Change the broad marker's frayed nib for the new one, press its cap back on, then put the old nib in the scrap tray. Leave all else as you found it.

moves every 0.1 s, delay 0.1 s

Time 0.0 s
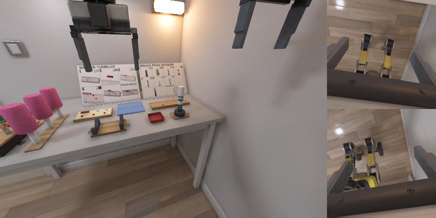C528 R554500320500600500598500522110e588479266 L466513326500600500598500522110e431491272 E487528

hold
R500498500 L500498500
R500491500e500491500 L500491500e500491500
R500483500e501482500 L500483500e499482500
R500476500e500477500 L500476500e500477500
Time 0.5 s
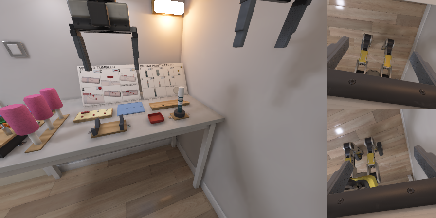C528 R554499320500600500598500522110e588480266 L465512326500600500598500522110e431492272 E487528

R500473500e497476500 L500473500e504477500
R500474500e497477500 L500474500e504477500
R500477500e499479500 L500477500e501478500
R500479500e500479500 L500479500e500479500
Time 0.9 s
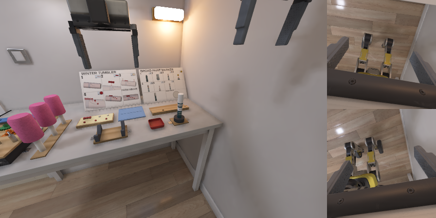C528 R554498320500600500598500522110e587479266 L465511326500600500598500522110e432491272 E487528

R500480500e501479500 L500480500e499479500
R500482500e502480500 L500482500e497480500
R500487500e504482499 L500487500e494482500
hold
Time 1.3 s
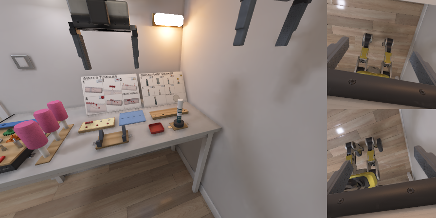C528 R554499320500600500598500522110e587479266 L465512326500600500598500522110e432491272 E487528

R500499500
hold
hold
hold
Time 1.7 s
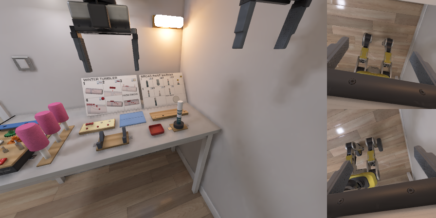C528 R554500320500600500598500522110e588479266 L465513326500600500598500522110e431491272 E487528

L500499500 B501500500
B507500502
B517500506
B529500511
B540501515
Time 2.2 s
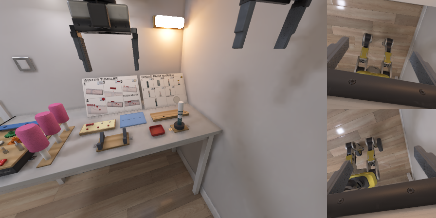C528 R554499320500600500598500522110e588479267 L465512326500600500598500522110e431491273 E487528

B550501518
B557501520
B563501522
B566501524
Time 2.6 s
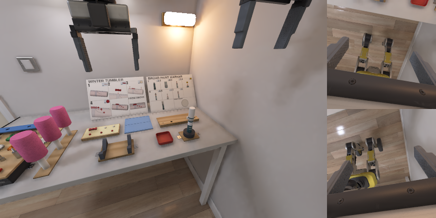C528 R554499320500600500598500522110e588479266 L465513326500600500598500522110e431491272 E487528

R499500501 B567502525
B566502524
B563501522
B558501521
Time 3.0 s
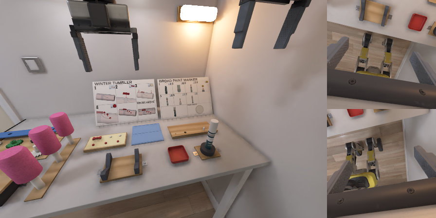C528 R554500320500600500598500522110e588479266 L465513326500600500598500522110e431491272 E487528

B551501519
R500499498 B542501515
B531500511
B520500507
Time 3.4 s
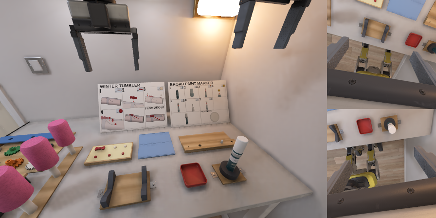C528 R554500320500600500598500522110e588479266 L466513326500600500598500522110e431491272 E487528

B509500503
B502500495
B499500482
B499500467
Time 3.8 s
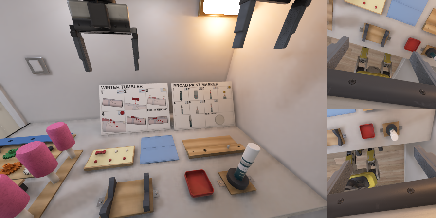C528 R554499320500600500598500522110e588479266 L466513326500600500598500522110e431491272 E487528

L502500501 B500500454
R501500500 B501500444
R502500499 B501500435
B501500428
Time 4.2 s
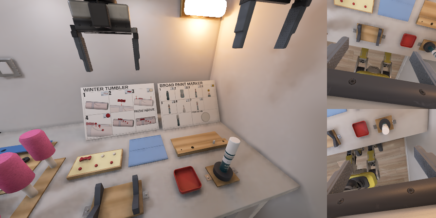C528 R554499320500600500598500522110e588479266 L466513326500600500598500522110e432491272 E487528

B500500424
L501500500 B500500424
B500500427
B500500432
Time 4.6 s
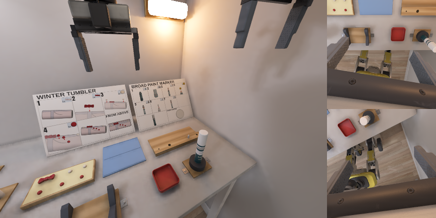C528 R554499319500600500598500522110e588479266 L466513326500600500598500522110e432491272 E487528

L499500500 B500500439
B500500449
R499500500 B500500461
L499500500 B500500475
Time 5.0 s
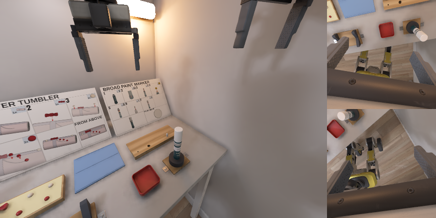C528 R554499319500600500598500522110e588479266 L466513326500600500598500522110e432491272 E487528

R499500501 B500500489
R498500501 L498500500
hold
hold
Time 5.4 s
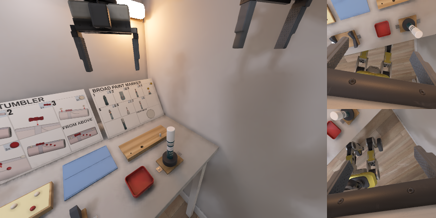C528 R554499320500600500598500522110e588479266 L466513326500600500598500522110e431491272 E487528

hold
E499501
E491513
E478532
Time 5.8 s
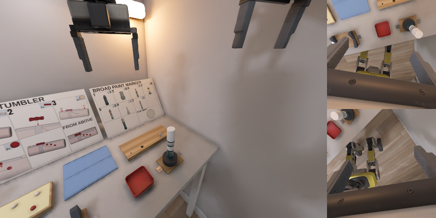C528 R553499320500600500598500522110e588479266 L465513326500600500598500522110e431491272 E487528

E470545
E473539
hold
hold
